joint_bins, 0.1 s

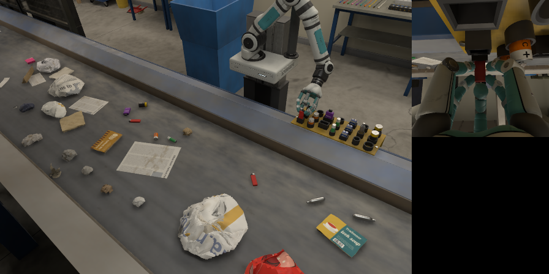R joints -92 32 122 -69 57 115, 238 436 209, 78 1 -62, 51 56 65, 30, tips 0 -31 147, 29 -9 147, 12 13 149, 13 -17 93, -17 -7 149. Torso joints 796. Base. Camera 1477 933 1189, -53 -53 -66, -65 76 -8

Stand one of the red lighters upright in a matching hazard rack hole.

128 129 127 128 128 129 25 128 128 128 128 128 128 128 128 128 128 128 128 128 128 128 128 128 128 128
